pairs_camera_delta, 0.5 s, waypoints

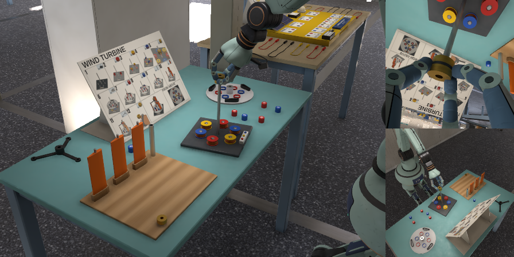R 81 -161 1234, -45 57 69, -61 37 -70, 19, tips 0 -34 151, 11 4 148, -5 4 147. Base. Camera 713, 0 -86 -50

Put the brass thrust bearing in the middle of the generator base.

position x=+0 y=+11 z=+6 grip=-15 thumb thumb_x=+0 thumb_y=+12 thumb_z=-3 index index_x=-4 index_y=-9 index_z=-4 middle middle_x=+2 middle_y=-7 middle_z=-3
